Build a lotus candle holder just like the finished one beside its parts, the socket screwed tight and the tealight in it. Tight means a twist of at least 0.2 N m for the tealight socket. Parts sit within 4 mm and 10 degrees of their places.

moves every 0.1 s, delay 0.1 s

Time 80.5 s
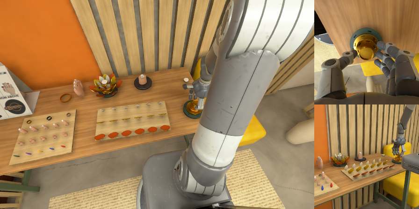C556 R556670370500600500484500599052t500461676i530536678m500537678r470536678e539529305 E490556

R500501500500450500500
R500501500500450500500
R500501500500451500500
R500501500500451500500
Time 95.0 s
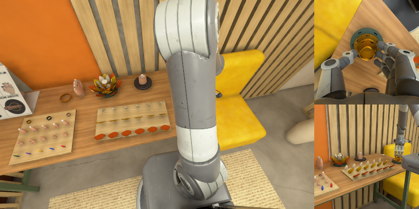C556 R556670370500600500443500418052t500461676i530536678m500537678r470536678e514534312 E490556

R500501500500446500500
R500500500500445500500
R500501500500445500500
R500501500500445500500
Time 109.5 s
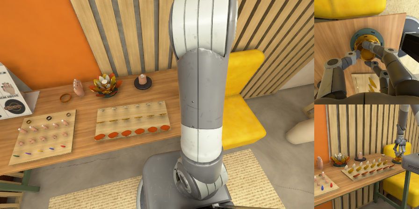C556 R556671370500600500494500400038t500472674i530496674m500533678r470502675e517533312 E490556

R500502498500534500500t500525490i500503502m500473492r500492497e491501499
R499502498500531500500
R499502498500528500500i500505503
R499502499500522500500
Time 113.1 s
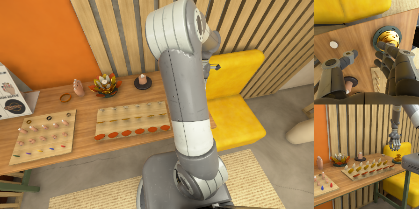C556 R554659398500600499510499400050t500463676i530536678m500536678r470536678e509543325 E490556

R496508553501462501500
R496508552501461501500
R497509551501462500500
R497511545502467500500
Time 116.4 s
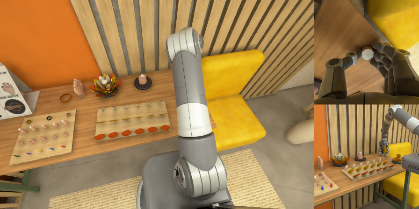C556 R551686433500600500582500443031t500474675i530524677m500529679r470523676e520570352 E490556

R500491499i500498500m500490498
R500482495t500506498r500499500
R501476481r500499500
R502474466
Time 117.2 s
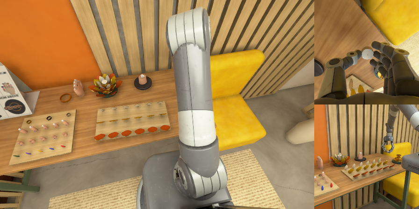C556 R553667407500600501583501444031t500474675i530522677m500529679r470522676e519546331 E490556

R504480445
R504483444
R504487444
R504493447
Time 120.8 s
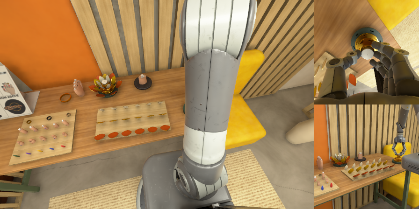C556 R555667369500600497583498444034t500472676i530523677m500530678r470522676e522531309 E490556

Rt500492500i500508501m500507500r500509501
Ri500507501m500507500r500508501
Rt500495500i500506501m500504500r500507501
Rt500498500m500498500
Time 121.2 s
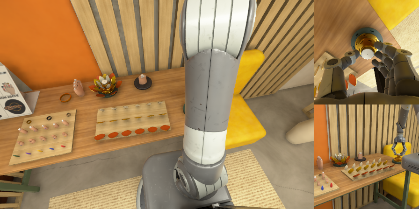C556 R555667369500600497583498444048t500466676i530531678m500537678r470530677e522531309 E490556

R500500500t500496500i500505501m500499500r500505501
R500496500
R500491500i500503500
R500487500
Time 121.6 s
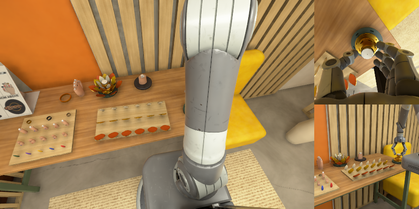C556 R555666369500600497583498444050t500462676i530535678m500536678r470535678e523530307 E490556

R500485500r500501500
R500489500
R500493500
hold
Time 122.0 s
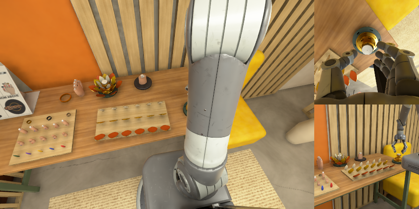C556 R555660369500600497583498444051t500461676i530536678m500536678r470536678e524528303 E490556

hold
hold
Ri500501500m500501500r500501500
Rt500492503i500512502m500508502r500513502
Rt500474505i500537503m500525504r500537502
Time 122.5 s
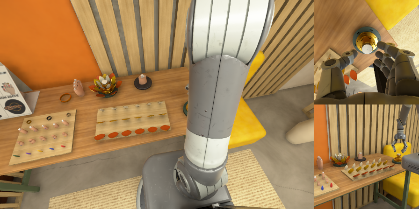C556 R555659369500600497583498444052t500461676i530537678m500537678r470537678e524528303 E490556

Rt500457503i500561495m500540502r500560495
Rt500455498i500570481m500540499r500569481
Ri500545483m500532496r500546483
Ri500523487r500530482
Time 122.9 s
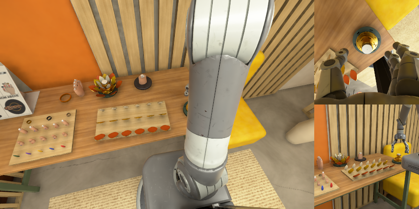C556 R555659369500600497583498444135t500420680i530604671m500578681r470604671e523528303 E490556

Rt500490497i500514489r500513490
Rt500495498m500502499r500508493
R500500500
R500494500
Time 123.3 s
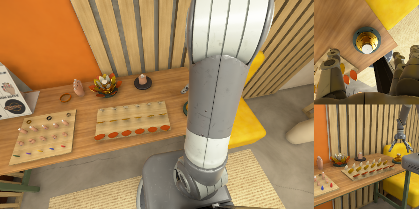C556 R555659369500600497583498444152t500407676i530623658m500590679r470623658e524528303 E490556

R500487500
R500486500
R500490500
R500496501
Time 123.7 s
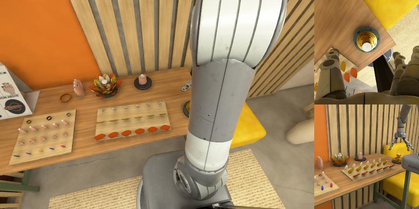C556 R555654369500600497583498444152t500407676i530624657m500590678r470625657e525526298 E490556

hold
R500501500
hold
hold
B500500504
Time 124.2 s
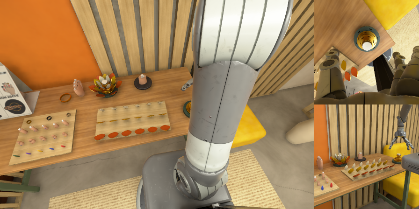C556 R555653369500600497583498444152t500407676i530624657m500590678r470625657e525526298 E490556

B499500511
B499500519
B498500526
B498500534
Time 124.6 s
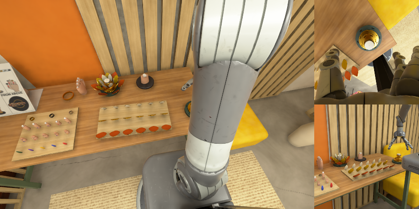C556 R555653369500600497583498444152t500407676i530624657m500590678r470625657e524526298 E490556

B497500541
R499501500 B497500547
B497500553
B496500559
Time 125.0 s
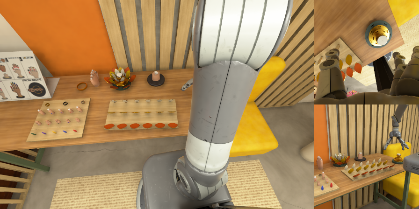C556 R555653369500600497583498444152t500407676i530624657m500590678r470625657e524526298 E490556

B495500564
B495500569
B496500573
B496500576
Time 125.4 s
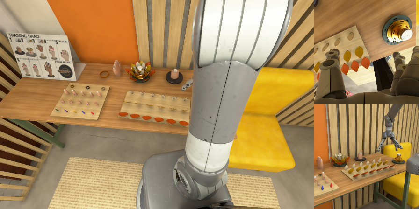C556 R555653369500600497583498444152t500407676i530624657m500590678r470625657e524526298 E490556

R499501500 B495500578
B494500580
B494500581
B495500582
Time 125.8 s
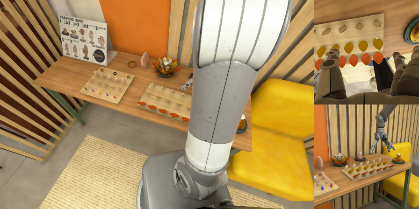C556 R555653369500600497583498444152t500407676i530624657m500590678r470625657e524526297 E490556

B495500581
B495500580
B495500578
B495500575
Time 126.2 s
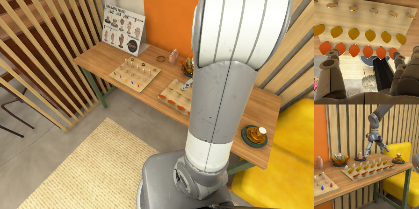C556 R555653369500600497583498444152t500407676i530624657m500590678r470625657e524526298 E490556

B495500573
B495500569
B495500564
R501502500 B496500558
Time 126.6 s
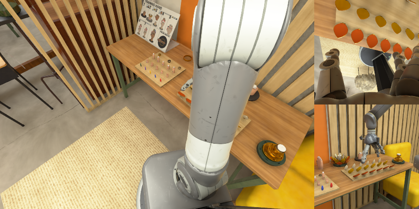C556 R555653369500600497583498444152t500407676i530624657m500590678r470625657e524526298 E490556

B497500552
B497500546
B497500539
B497500533
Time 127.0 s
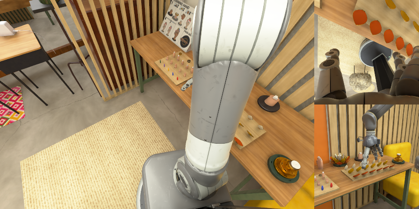C556 R555653369500600497583498444152t500407676i530624657m500590678r470625657e524526298 E490556

R501501500 B498500525
B499500518
R501501500 B499500510
B498500503
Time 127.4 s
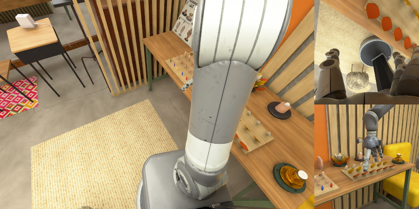C556 R555653369500600497583498444152t500407676i530624657m500590678r470625657e525526298 E490556

B490500499
B478500499
B465500500
B455500501
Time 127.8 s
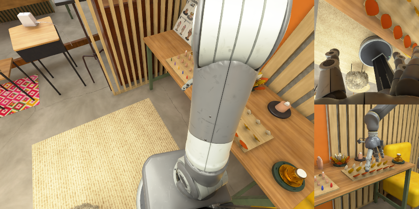C556 R556653369500600497583498444152t500407676i530624657m500590678r470625657e525526296 E490556

B447500501
B441500500
B439500500
B440500500
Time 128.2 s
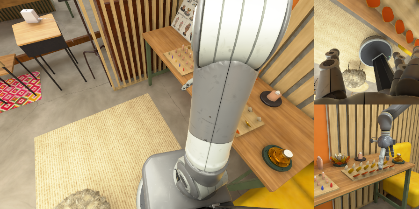C556 R555653369500600497583498444152t500407676i530624657m500590678r470625657e526526295 E490556

B444500499
B450500499
B459500499
B470500500
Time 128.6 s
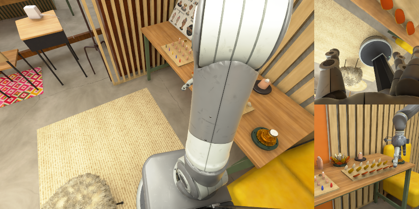C556 R555653369500600497583498444152t500407676i530624657m500590678r470625657e525526297 E490556

B482500500
B494500498
B500500491
B501500481
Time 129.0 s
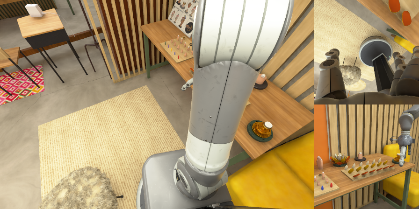C556 R555653369500600497583498444152t500407676i530624657m500590678r470625657e525526298 E490556

B500500470
R502501500 B500500460
B500500451
R501501500 B501500443
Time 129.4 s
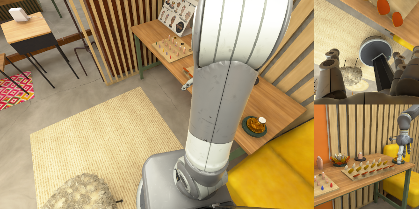C556 R556653369500600497583498444152t500407676i530624657m500590678r470625657e526526299 E490556

B501500437
B500500431
B500500427
B500500424
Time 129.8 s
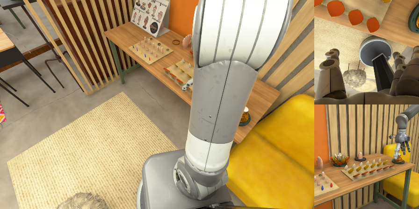C556 R556653369500600497583498444152t500407676i530624657m500590678r470625657e526526299 E490556

B500500422
B500500422
B500500424
B500500428
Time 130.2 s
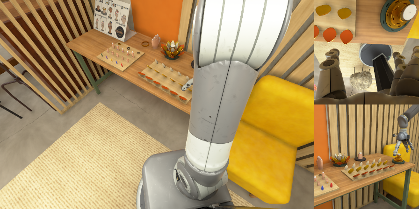C556 R556653369500600497583498444152t500407676i530624657m500590678r470625657e526526299 E490556

B500500432
B500500437
B500500444
B500500453
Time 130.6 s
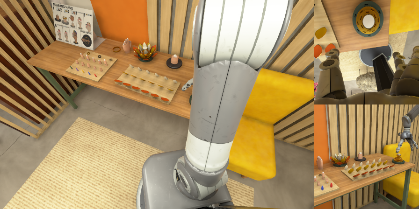C556 R556653369500600497583498444152t500407676i530624657m500590678r470625657e526526298 E490556

B500500462
B500500471
R499501500 B500500482
B500500493
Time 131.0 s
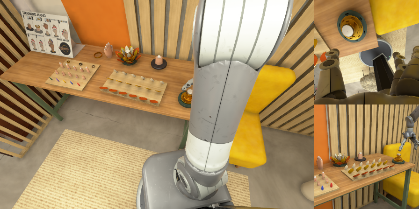C556 R556653369500600497583498444152t500407676i530624657m500590678r470625657e525526298 E490556

R499501500
hold
hold
hold
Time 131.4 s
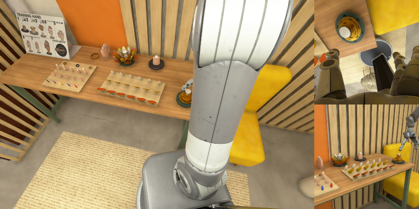C556 R556653369500600497583498444152t500407676i530624657m500590678r470625657e525526298 E490556

hold
R500500500e502503493
Re504506490
Re505509488
Re505511488
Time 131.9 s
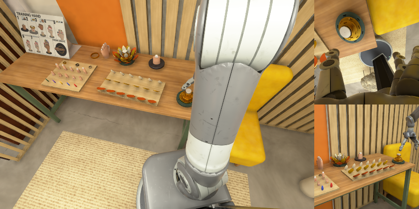C556 R556650369500600497583498444152t500407676i530624657m500590678r470625657e526526295 E490556

Re505513487
Re506515486
R500501500e506516486
Re506517487
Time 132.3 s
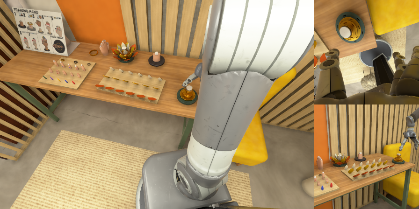C556 R556642369500600497583498444152t500407676i530624657m500590678r470625657e528525290 E490556

Re506516488
Re505515489
Re504514491
R500502500e504512493
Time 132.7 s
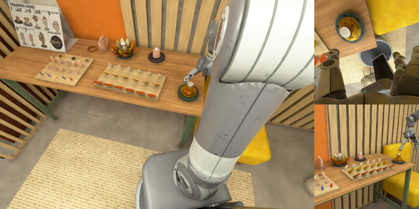C556 R556634369500600497583498444152t500407676i530624657m500590678r470625657e530524286 E490556

Re503509495
hold
hold
hold
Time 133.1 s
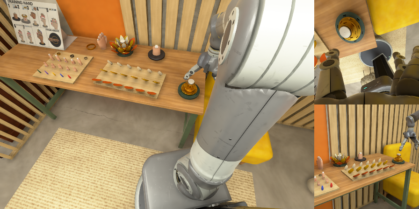C556 R556630369500600497583498444152t500407676i530624657m500590678r470625657e531523285 E490556

hold
R500502500
hold
R500501500t500504500m500496500
R498498501500499500500t500512500m500488500
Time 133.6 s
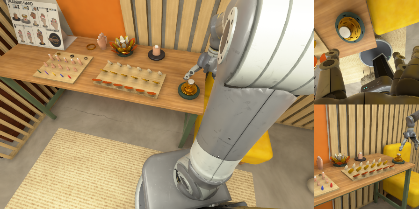C556 R556631369500600497583498444152t500408676i530624657m500589678r470625657e531523285 E490556

R495496502500496499500
R491496503499493499500t500510499m500490499
R487498504499491498500t500508499m500490499
R483500505499488497500t500507500m500489500
